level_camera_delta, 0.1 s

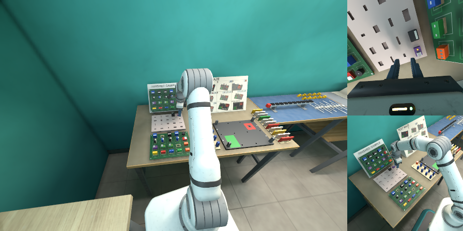R 50 598 693, 0 100 -1, 16 1 99, 28. Camera 1470, 0 67 75, 100 0 0

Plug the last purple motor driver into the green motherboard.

R496505535501474501500
